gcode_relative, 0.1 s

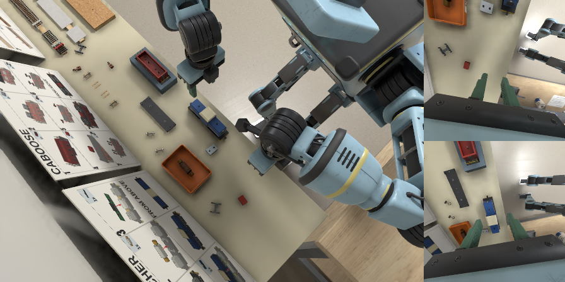R 462 -53 143, 0 1 -100, -99 -16 0, 55. L 439 205 108, 0 2 -100, -99 -15 0, 31. Camera 681 310 888, -19 -28 -94, -83 56 1

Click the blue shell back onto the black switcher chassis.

T1 G91 G1 X-1.9 Y-8.6 Z4.4
